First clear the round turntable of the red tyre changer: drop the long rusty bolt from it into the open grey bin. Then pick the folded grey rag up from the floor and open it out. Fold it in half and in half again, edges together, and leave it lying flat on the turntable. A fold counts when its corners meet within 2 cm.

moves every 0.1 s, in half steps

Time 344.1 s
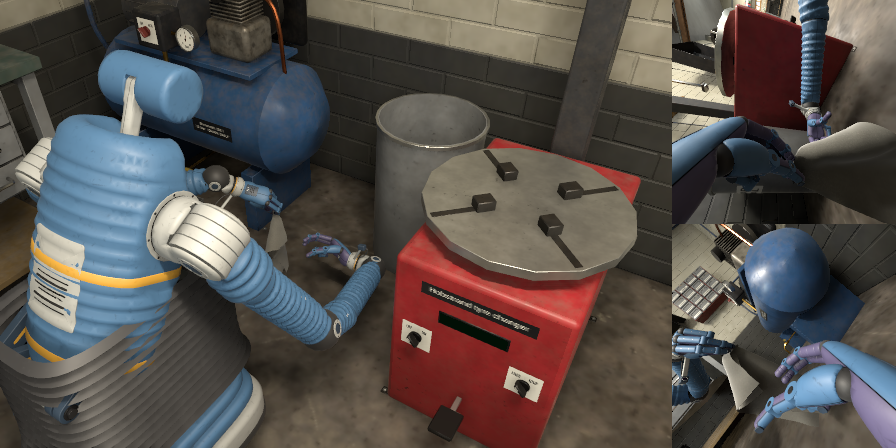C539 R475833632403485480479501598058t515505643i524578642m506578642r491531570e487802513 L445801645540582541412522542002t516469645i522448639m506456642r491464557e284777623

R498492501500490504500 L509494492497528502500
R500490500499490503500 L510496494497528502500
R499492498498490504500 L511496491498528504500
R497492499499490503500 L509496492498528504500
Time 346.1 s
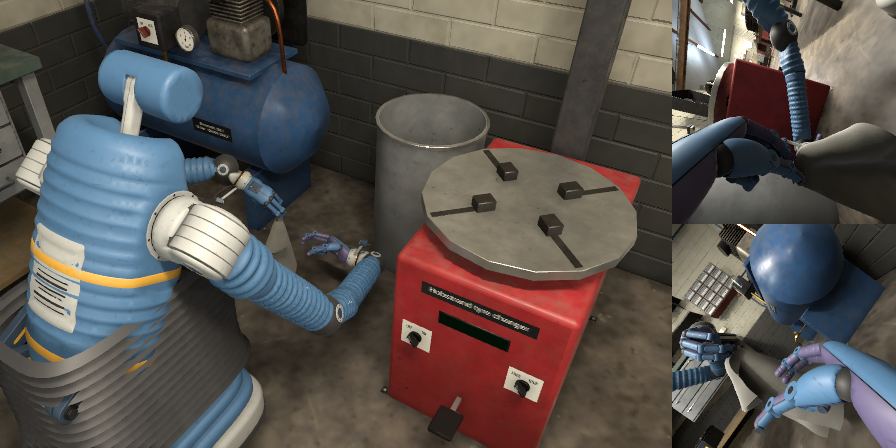C539 R474831632408480468467500594058t515505643i524578642m506578642r491531570e488798522 L449801641549585522431521569002t516469645i522448639m506456642r491464557e289764637

hold
hold
hold
hold
hold
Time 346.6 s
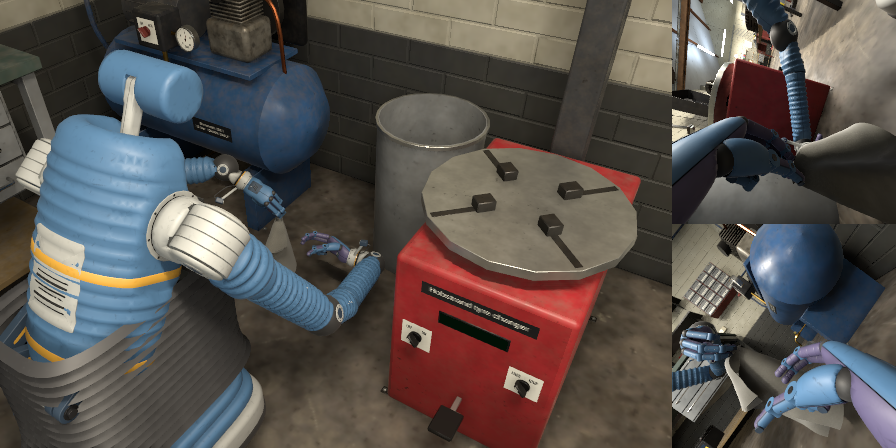C539 R474831632408480468467500594058t515505643i524578642m506578642r491531570e488798522 L449801641549585522431521569002t516469645i522448639m506456642r491464557e289764637

hold
hold
hold
hold
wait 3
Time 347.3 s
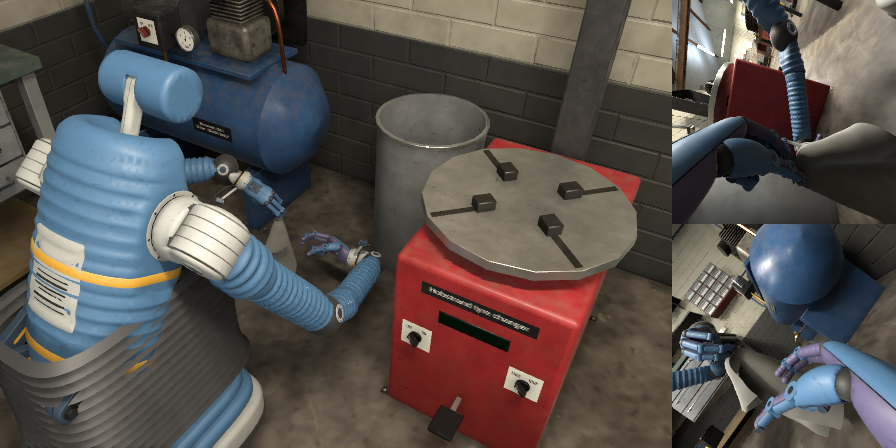C539 R474831632408480468467500594058t515505643i524578642m506578642r491531570e488798522 L449801641549585522431521569002t516469645i522448639m506456642r491464557e289764637

hold
L499496498506498499500
L498496497511496496500
L497498495517494490500
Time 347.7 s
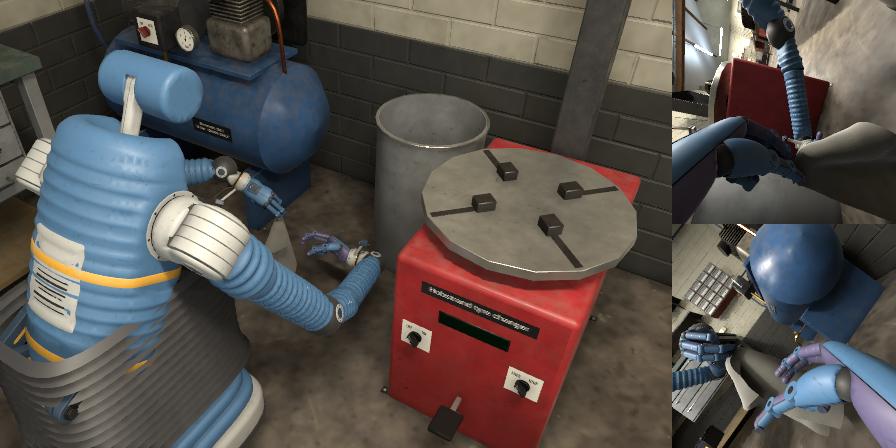C539 R474831632408480468467500594058t515505643i524578642m506578642r491531570e488798522 L449801641550582527430519569002t516469645i522448639m506456642r491464557e288764636

L497496495521494488500
L497496495523494487500
L497496495524494486500
L496496493524492486500
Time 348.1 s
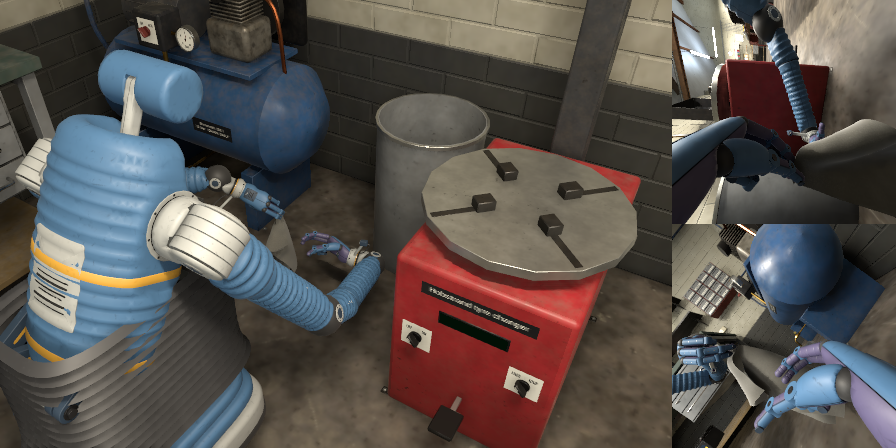C539 R474831632408480468467500594058t515505643i524578642m506578642r491531570e488798522 L449800641556571542429516568002t516469645i522448639m506456642r491464557e283767632

L495496496524492486500
L496496493523492487500
L497496495523492487500
L497496495524494486500
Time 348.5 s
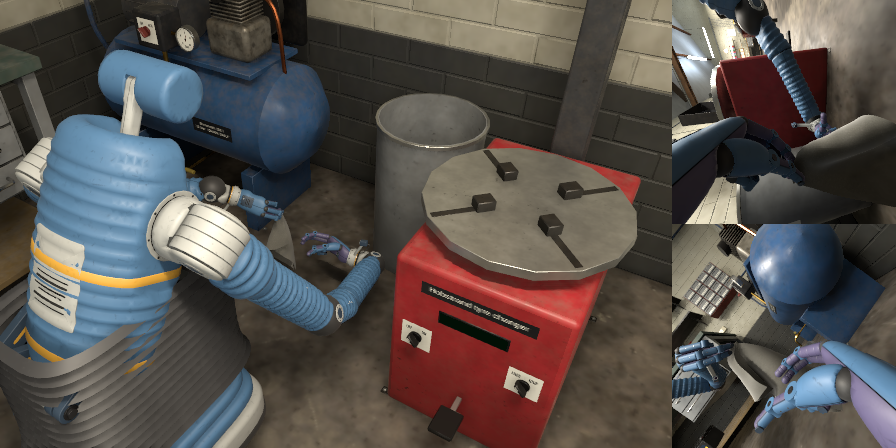C539 R474831632408480468467500594058t515505643i524578642m506578642r491531570e488798522 L448799641560558555427513567002t516469645i522448639m506456642r491464557e280774623

L497496495524494486500
L497498495525492488500
L497500495525492488500
L498500497523492487500
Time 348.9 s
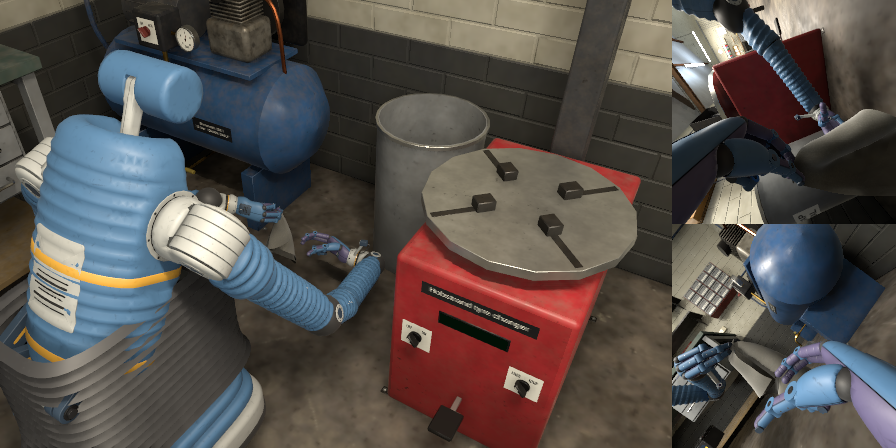C539 R474831632408480468467500594058t515505643i524578642m506578642r491531570e488798522 L448799640562541567425509565002t516469645i522448639m506456642r491464557e277783612

L496498498523492487500
L498498497524492486500
L500498496524492486500
L500498496521494488500
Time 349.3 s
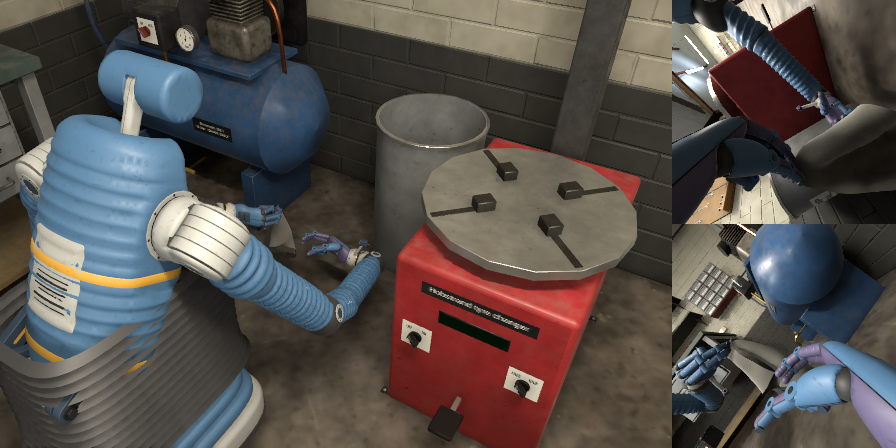C539 R474831632408480468467500594058t515505643i524578642m506578642r491531570e488798522 L447798640562524575422508562002t516469645i522448639m506456642r491464557e277792598

L498500497517494490500
L498500497514496492500
L499498498510496494500
L500494500
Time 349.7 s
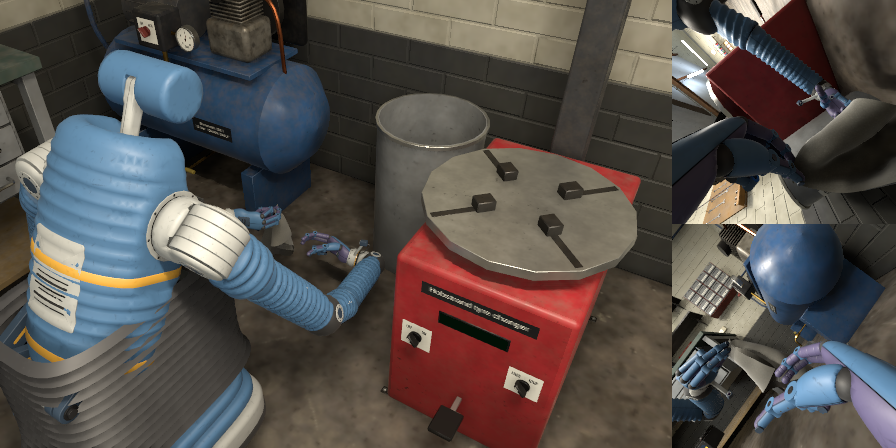C539 R474831632408480468467500594058t515505643i524578642m506578642r491531570e488798522 L447798640561514578421507561002t516469645i522448639m506456642r491464557e278797589

hold
hold
hold
hold
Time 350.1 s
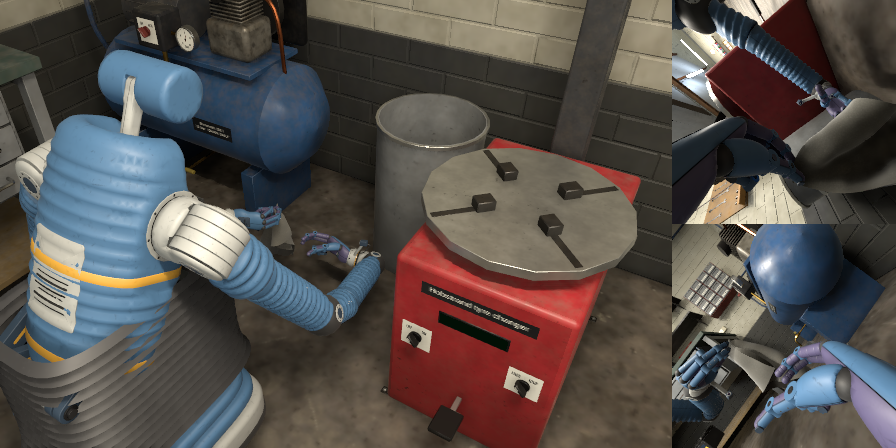C539 R474831632408480468467500594058t515505643i524578642m506578642r491531570e488798522 L447797640561514578421507560002t516469645i522448639m506456642r491464557e278798588

hold
hold
hold
hold
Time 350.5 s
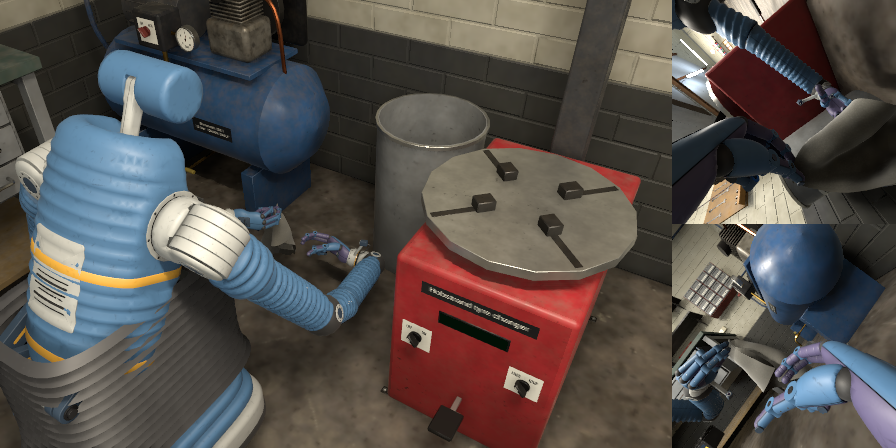C539 R474831632408480468467500594058t515505643i524578642m506578642r491531570e488798522 L447797640561514578421507560002t516469645i522448639m506456642r491464557e278798588

hold
hold
hold
hold
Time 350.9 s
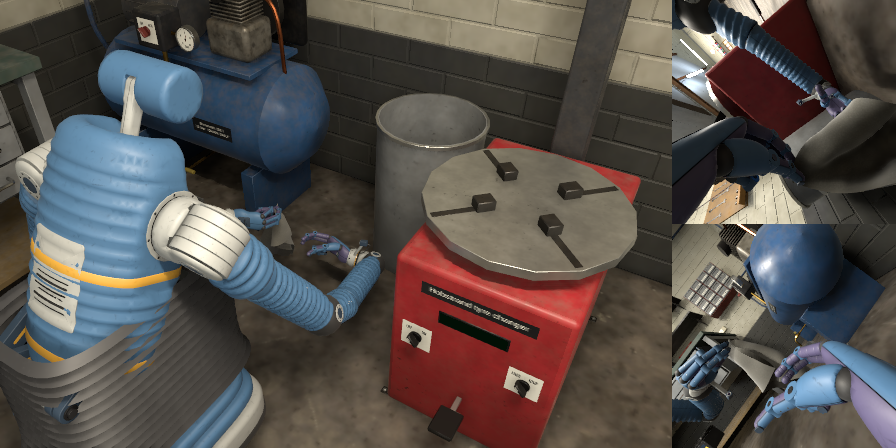C539 R474831632408480468467500594058t515505643i524578642m506578642r491531570e488798522 L447797640561514578421507560002t516469645i522448639m506456642r491464557e278798588

hold
hold
hold
hold
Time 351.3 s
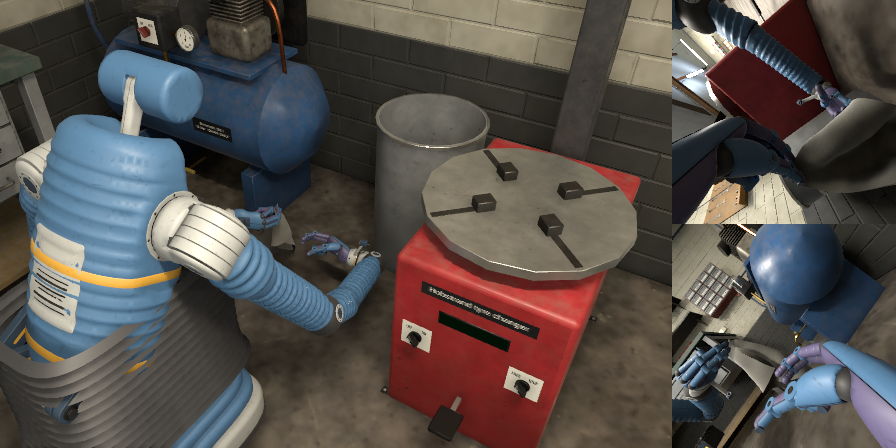C539 R474831632408480468467500594058t515505643i524578642m506578642r491531570e488798522 L447797640561514578421507560002t516469645i522448639m506456642r491464557e278798588

hold
hold
hold
hold
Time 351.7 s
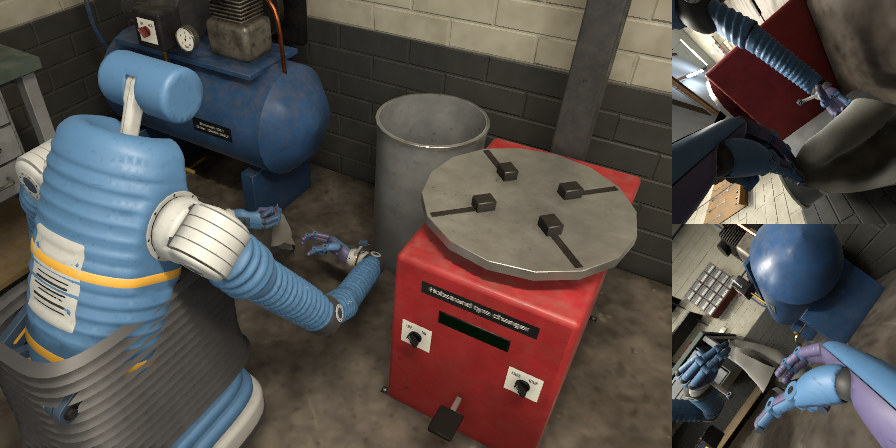C539 R474831632408480468467500594058t515505643i524578642m506578642r491531570e488798522 L447797640561514578421507560002t516469645i522448639m506456642r491464557e278798588

hold
hold
hold
hold
hold
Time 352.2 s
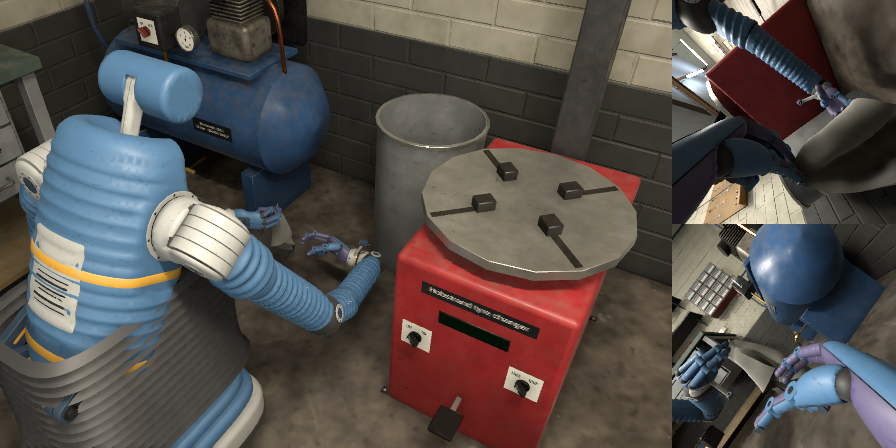C539 R474831632408480468467500594058t515505643i524578642m506578642r491531570e488798522 L447797640561514578421507560002t516469645i522448639m506456642r491464557e278798588

Le508512482
Le512520465
Le515524459
Le518524459
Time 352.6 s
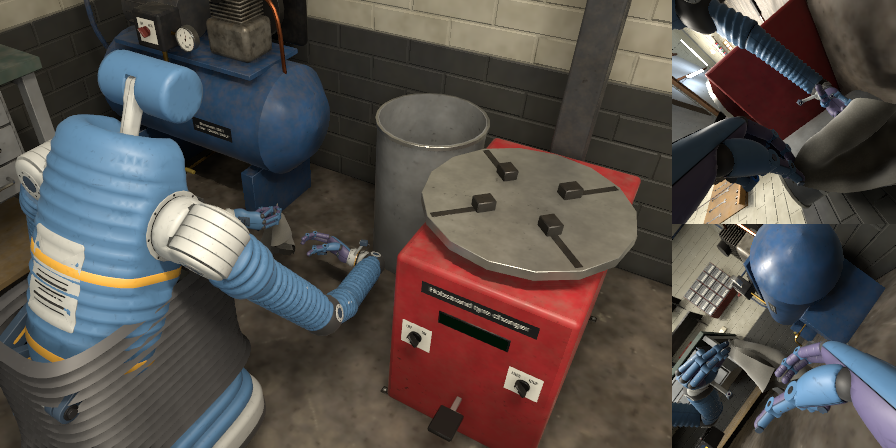C539 R474831632408480468467500594058t515505643i524578642m506578642r491531570e488798522 L447797640561514578421507560002t516469645i522448639m506456642r491464557e280801583

Le521526456
Le523526452
Le527526447
Le531528443
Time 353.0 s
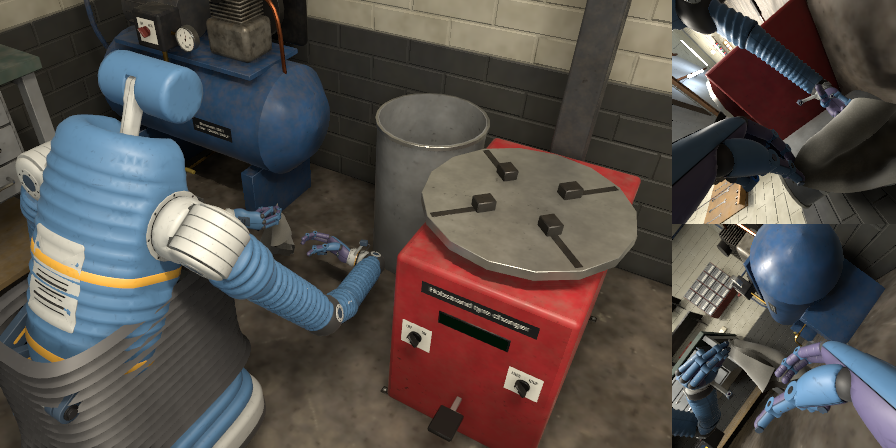C539 R474831632408480468467500594058t515505643i524578642m506578642r491531570e488798522 L447797640561514578421507561002t516469645i522448639m506456642r491464557e284806573

Le531526445
hold
hold
hold
hold
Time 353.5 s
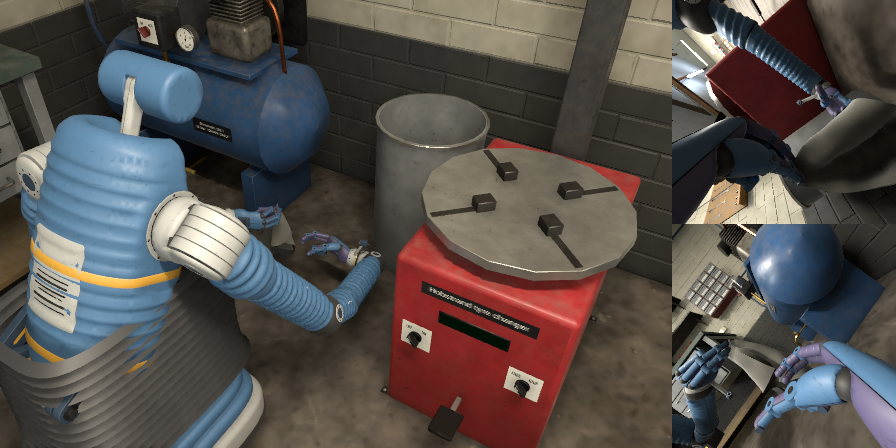C539 R474831632408480468467500594058t515505643i524578642m506578642r491531570e488798522 L447797640561514578421507560002t516469645i522448639m506456642r491464557e287809566

hold
hold
hold
hold
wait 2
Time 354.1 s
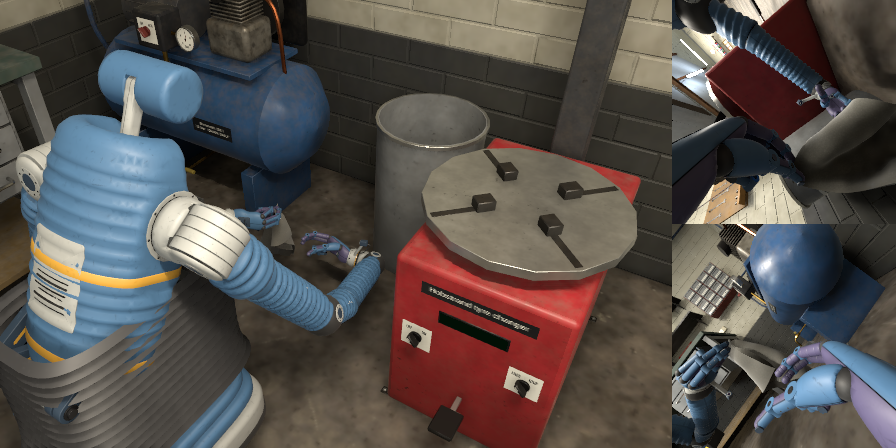C539 R474831632408480468467500594058t515505643i524578642m506578642r491531570e488798522 L447797640561514578421507560002t516469645i522448639m506456642r491464557e287809566

L499496498500506500500
L499494498498514501500
L498494501497520499500
L497494502495524499500e431412648
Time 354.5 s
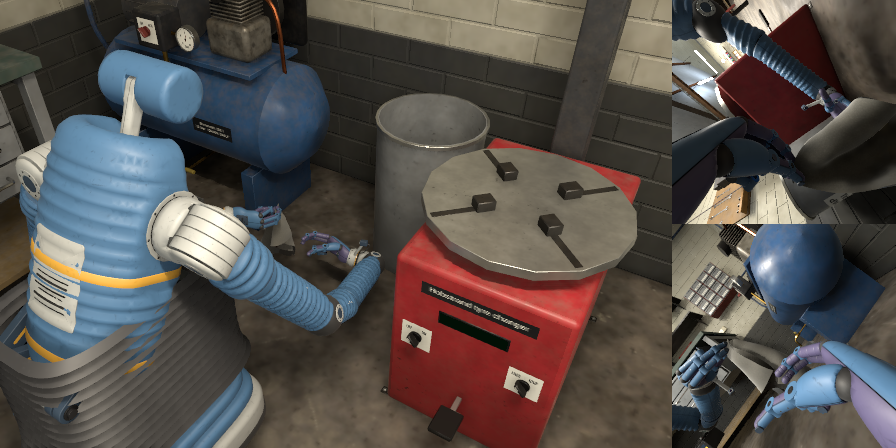C539 R474831632408480468467500594058t515505643i524578642m506578642r491531570e488798522 L447797640568515572427508568002t516469645i522448639m506456642r491464557e281803579

L495496503495522499500e441406645
L498496501495520499500e456406632
L502496499497518499500e468398632
L496498505497516502500e477416601
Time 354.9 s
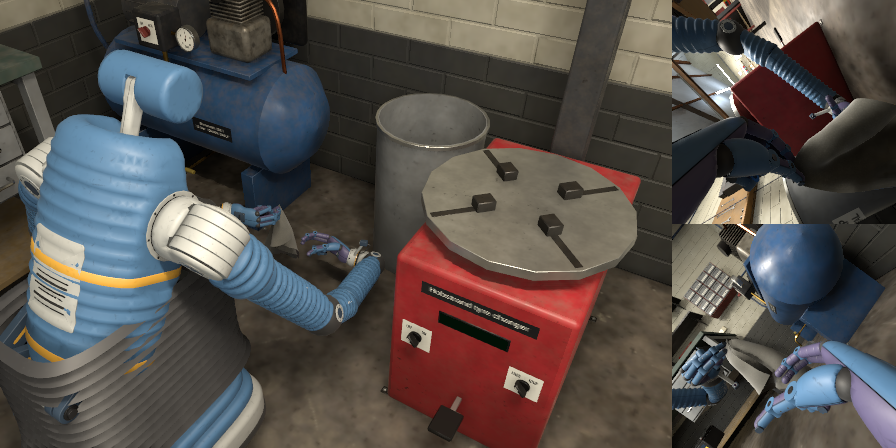C539 R474831632408480468467500594058t515505643i524578642m506578642r491531570e488798522 L447797640577516561437510577002t516469645i522448639m506456642r491464557e273785606

L492500507495518503500e492474530
L497496502495522499500e507526473
L499492498494526497500e517542458
L499492503495526499500
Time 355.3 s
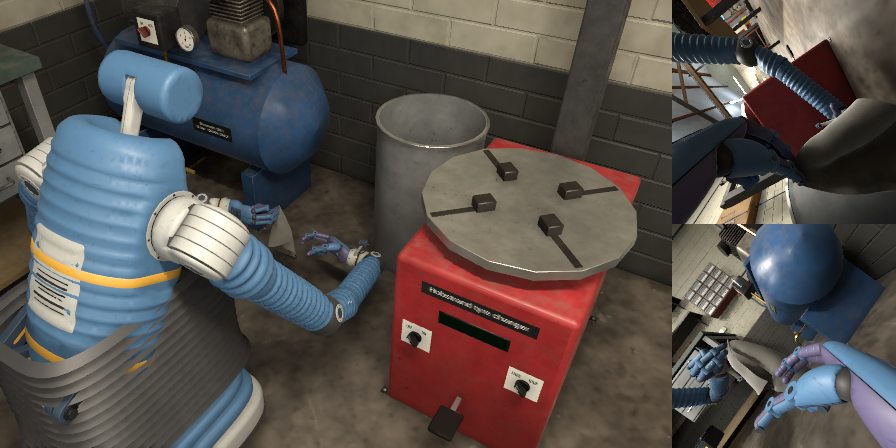C539 R474831632408480468467500594058t515505643i524578642m506578642r491531570e488798522 L447797640586519548450514585002t516469645i522448639m506456642r491464557e272784606

L499496503495526499500
L499498503495526499500
L498498504495528499500
L499496505493528500500
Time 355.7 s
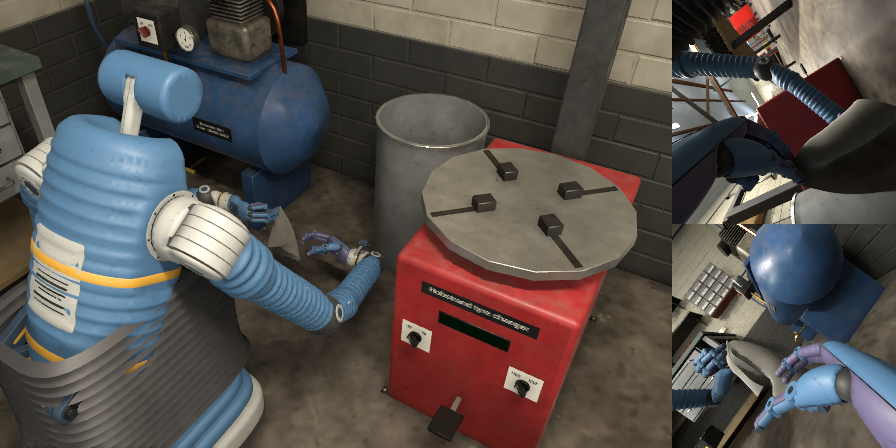C539 R474831632408480468467500594058t515505643i524578642m506578642r491531570e488798522 L447797640594520529467518593002t516469645i522448639m506456642r491464557e276787605

L499496503493526500500e523498524
L501496502493526500500e525496527
L499496503495528499500e528496528
L500496504495526499500
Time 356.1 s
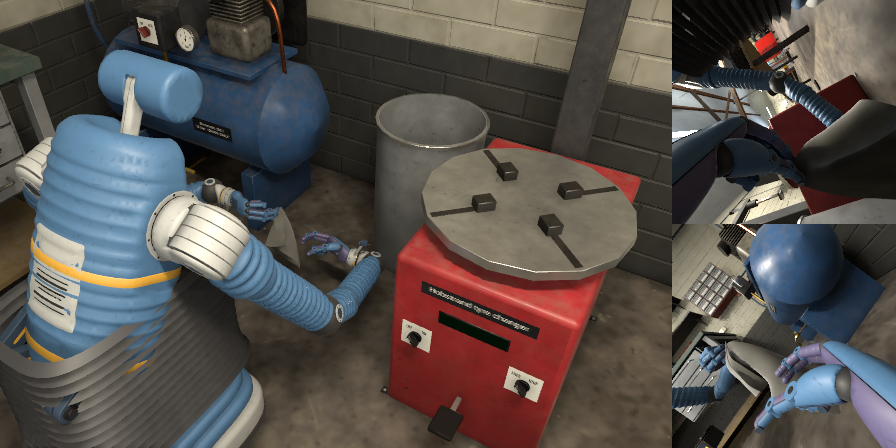C539 R474831632408480468467500594058t515505643i524578642m506578642r491531570e488798522 L447797639597520510486523596002t516469645i522448639m506456642r491464557e282787610

L500496504496524500500
L502496503496520500500
L501496502496516500500
L500496500497512499500
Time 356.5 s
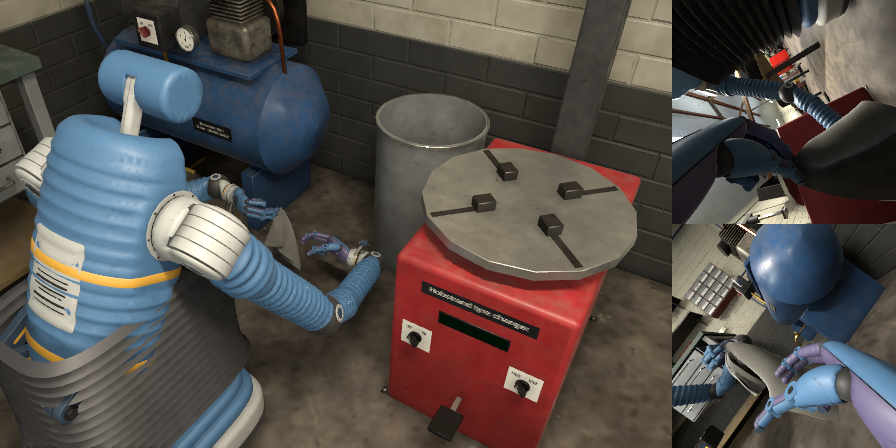C539 R474831632408480468467500594058t515505643i524578642m506578642r491531570e488798522 L447797639598520496498526597002t516469645i522448639m506456642r491464557e287786614

hold
L500496500500502500500
hold
hold
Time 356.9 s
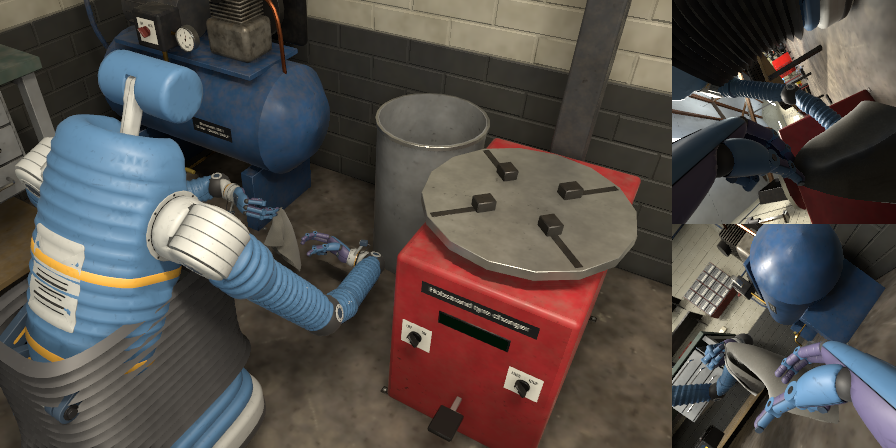C539 R474831632408480468467500594058t515505643i524578642m506578642r491531570e488798522 L447797639598520494500526596002t516469645i522448639m506456642r491464557e288786614

hold
hold
hold
hold
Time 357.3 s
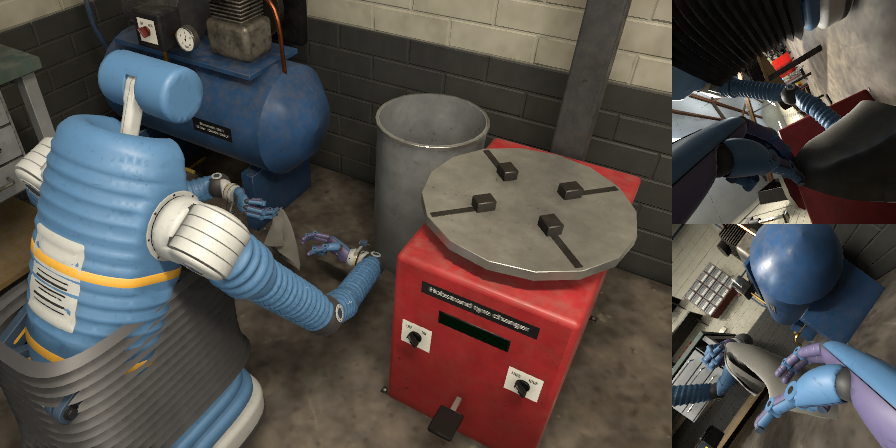C539 R474831632408480468467500594058t515505643i524578642m506578642r491531570e488798522 L447797639598520494500526596002t516469645i522448639m506456642r491464557e288786614

hold
hold
hold
hold
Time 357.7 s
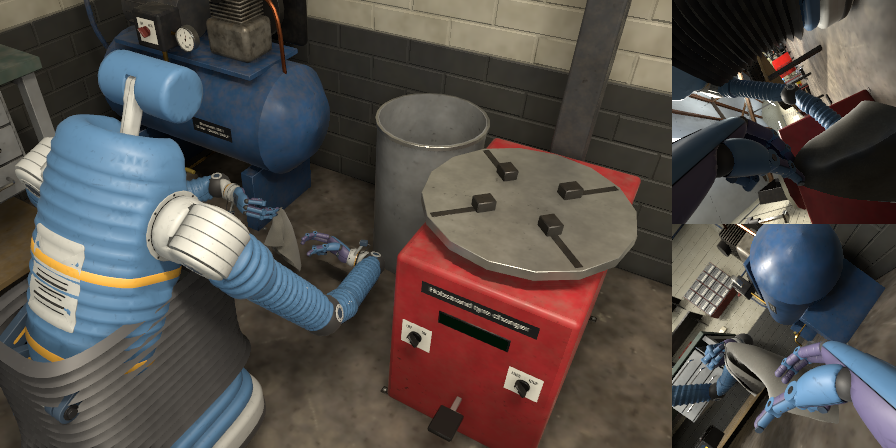C539 R474831632408480468467500594058t515505643i524578642m506578642r491531570e488798522 L447797639598520494500526596002t516469645i522448639m506456642r491464557e288786614

hold
hold
hold
hold
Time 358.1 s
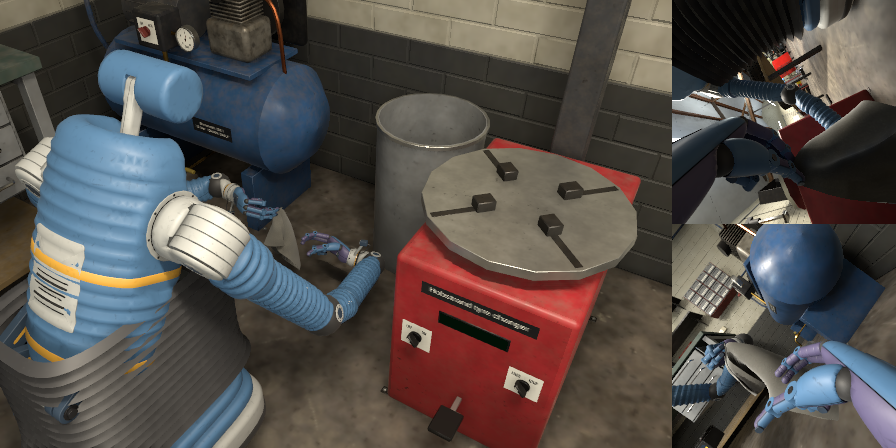C539 R474831632408480468467500594058t515505643i524578642m506578642r491531570e488798522 L447797639598520494500526596002t516469645i522448639m506456642r491464557e288786614

hold
hold
hold
hold
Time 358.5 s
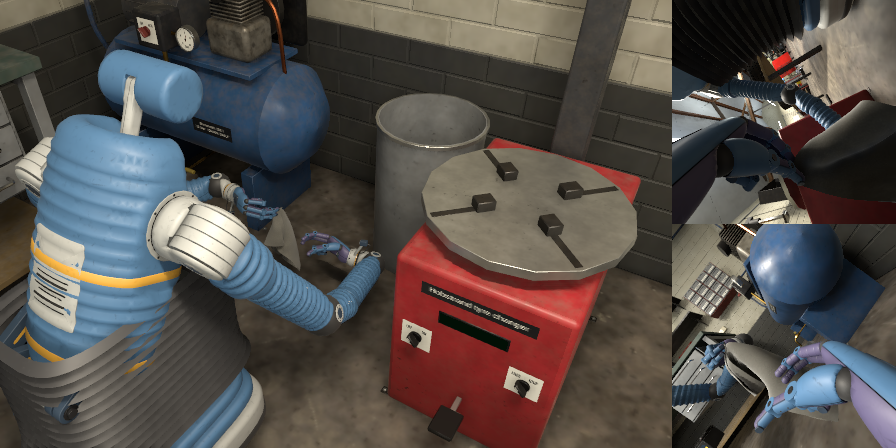C539 R474831632408480468467500594058t515505643i524578642m506578642r491531570e488798522 L447797639598520494500526596002t516469645i522448639m506456642r491464557e288786614

hold
hold
hold
hold
L501498497500498504500
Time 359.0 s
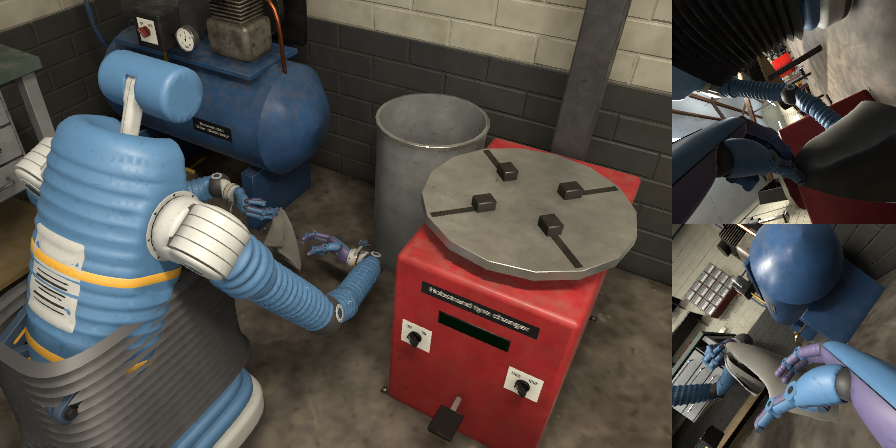C539 R474831632408480468467500594058t515505643i524578642m506578642r491531570e488798522 L447797639598520494500526596002t516469645i522448639m506456642r491464557e288786614

L501498497500494507500
L503496498497490511500
L503494498496488514500
L503494498497486515500e481478515
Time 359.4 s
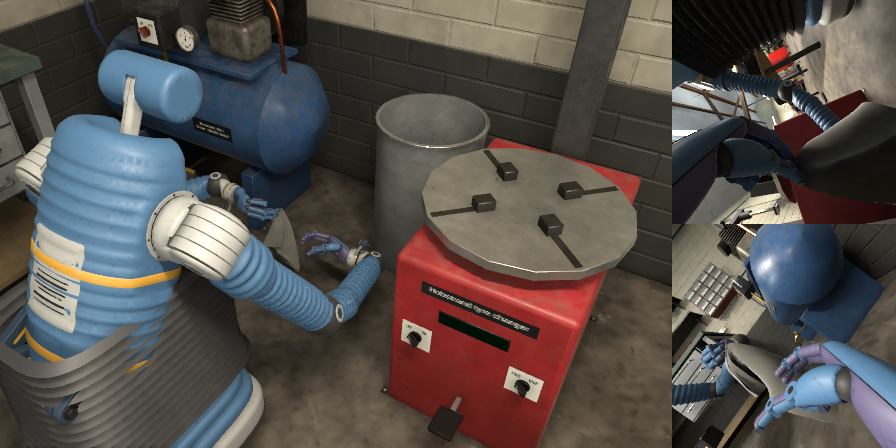C539 R474831632408480468467500594058t515505643i524578642m506578642r491531570e488798522 L447798639596527500492527596002t516469645i522448639m506456642r491464557e286784615

L502494496498486517500
L502496496498486517500
L502496496497486515500
L503498498497488515500
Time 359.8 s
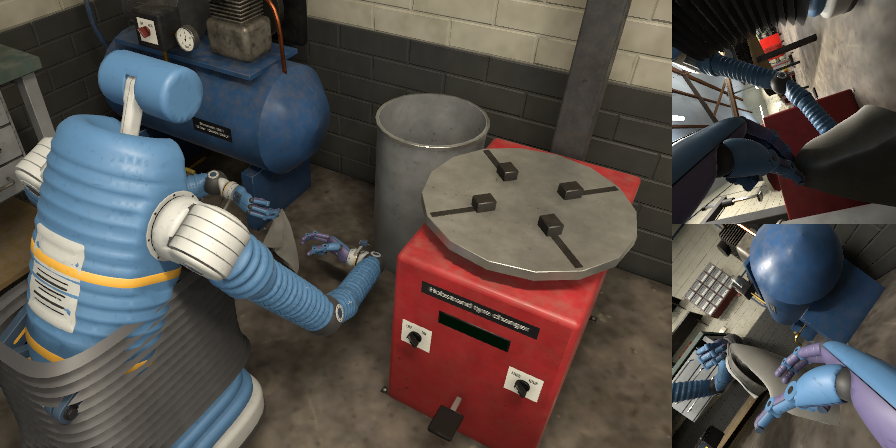C539 R474831632408480468467500594058t515505643i524578642m506578642r491531570e488798522 L447798640592539509479527594002t516469645i522448639m506456642r491464557e282779619

L503496498497488515500
L503496498497486515500
L503496498497486515500
L503496498498486517500
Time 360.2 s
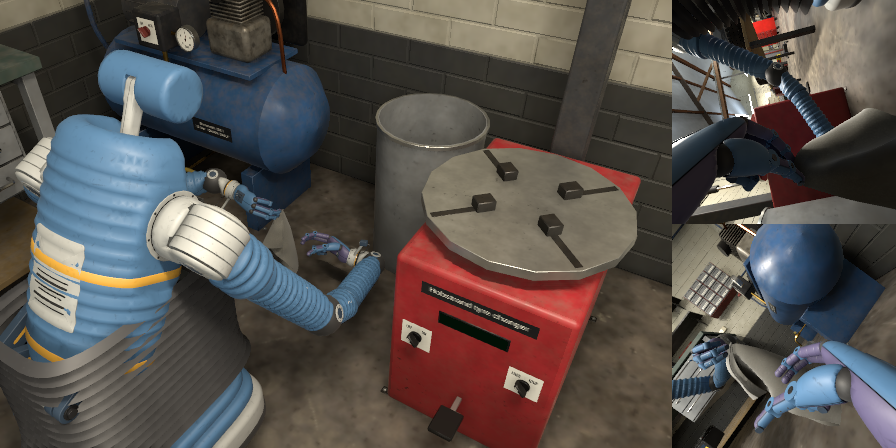C539 R474831632408480468467500594058t515505643i524578642m506578642r491531570e488798522 L448799640586549517467526591002t516469645i522448639m506456642r491464557e280774624

L502496496498488517500
L502496496499490514500
L502496496497490511500e501474525
L502496496498492508500
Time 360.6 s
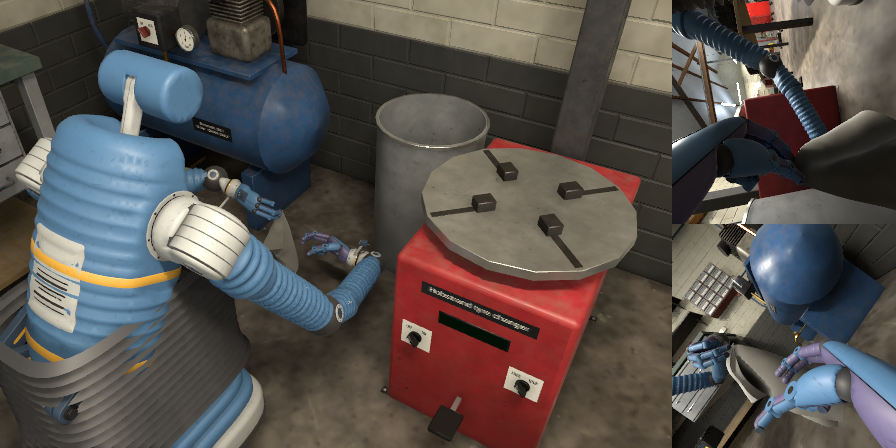C539 R474831632408480468467500594058t515505643i524578642m506578642r491531570e488798522 L448799640578558523457523588002t516469645i522448639m506456642r491464557e280768629

L502496499500494507500
hold
hold
hold
hold
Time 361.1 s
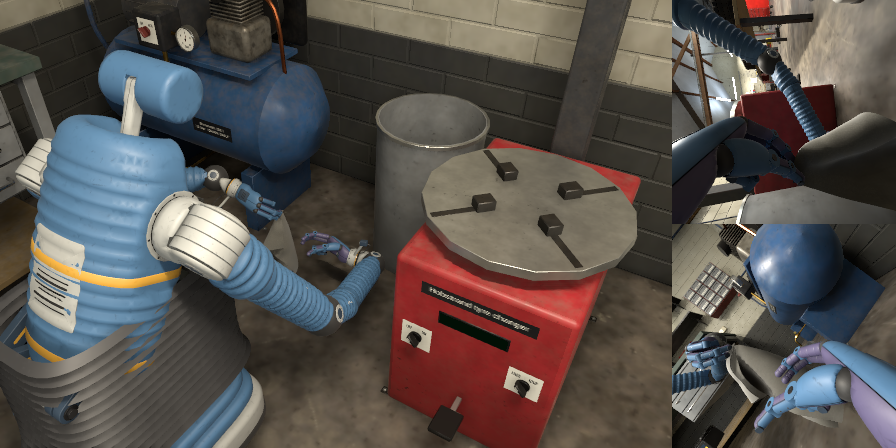C539 R474831632408480468467500594058t515505643i524578642m506578642r491531570e488798522 L448799640576560525454521586002t516469645i522448639m506456642r491464557e280766631

hold
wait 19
R498496497500504500500t500501500i500499500m500499500
R495496496500510500500t500504500i500496500m500496500
R493496492499516503500t500509502m500496499r500500499
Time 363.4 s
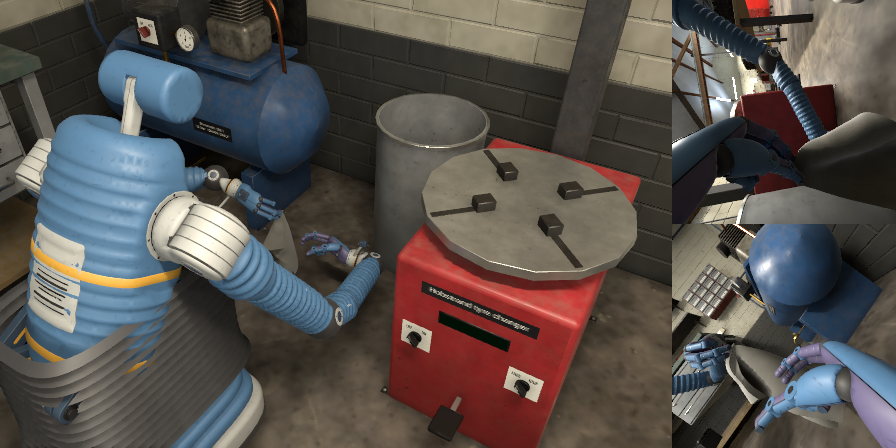C539 R474831632407480471470500595055t515506644i524576642m506577642r491531570e488799519 L448799640576560525454521586002t516469645i522448639m506456642r491464557e280766631

R491494492499520503500t500501500i500499500m500499500r500500501
R490496490499520503500t500503501i500499500m500498500r500501500
R488496491499520503500t500497499m500500501r500500501
R486498487499522503500
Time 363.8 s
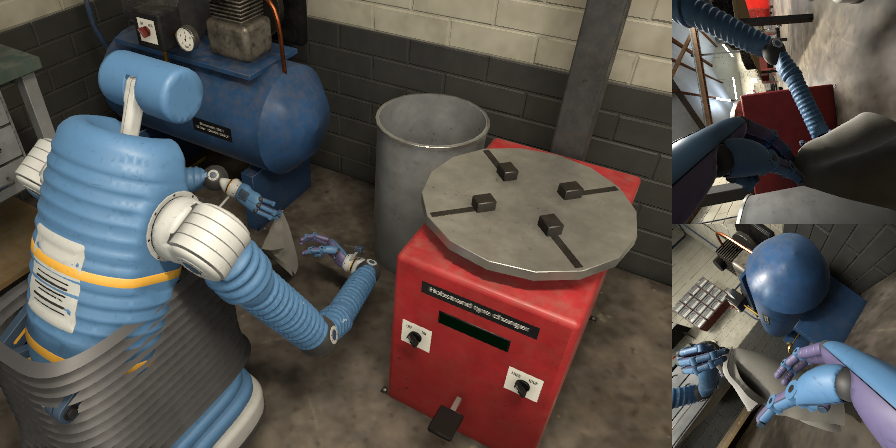C539 R471831631404478484483500599048t515510645i524574642m506574642r491532571e484805509 L448799640576560525454521586002t516469645i522448639m506456642r491464557e280766631

R486498487499522503500
R487498489499518503500
R489496493502516503500
R492496493501512502500
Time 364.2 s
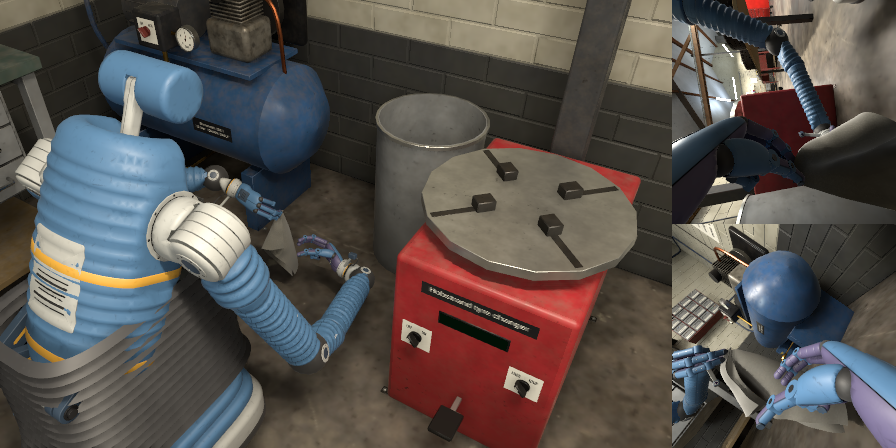C539 R469831630403477497497500600050t515509644i524574642m506574642r491531571e478810499 L448799640576560525454521586002t516469645i522448639m506456642r491464557e280766631

R494498494501508502500
hold
R499496498500502500500
hold
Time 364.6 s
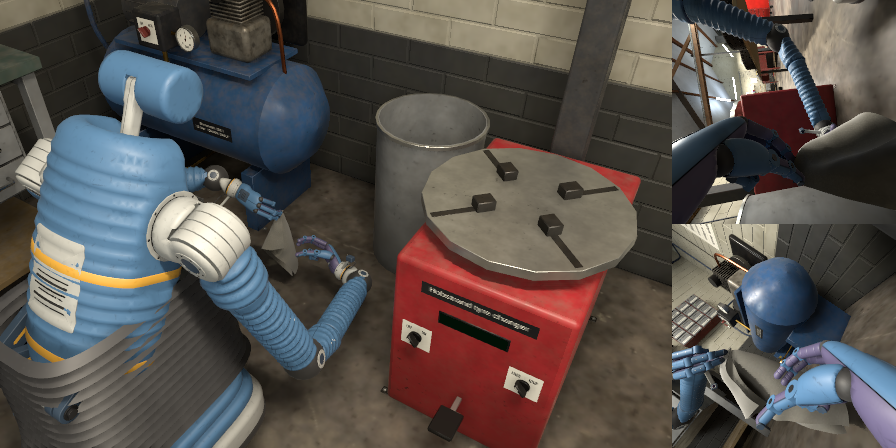C539 R468831629403477501501500600050t515509644i524574642m506574642r491531571e476811496 L448799640576560525454521586002t516469645i522448639m506456642r491464557e280766631

hold
hold
R496496500499494503500t500503500i500497500m500497500
R490494503499488505500t500507501m500496499r500500499
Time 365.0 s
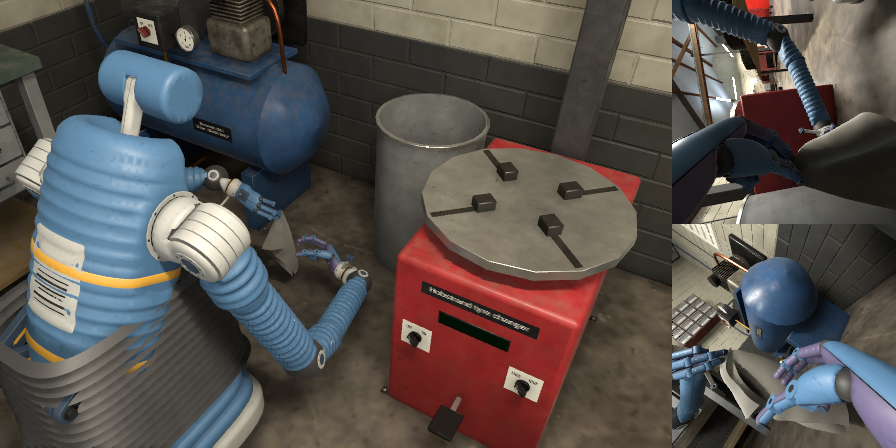C539 R467831629403476500500500600049t515509644i524573642m506574642r491531571e476811497 L448799640576560525454521586002t516469645i522448639m506456642r491464557e280766631

R482492506499482505500t500501500i500499500m500499500
R478492506500478507500t499500500i500499500m500499500
R476490507500474507500e512480553
R476490507500474507500e511478556
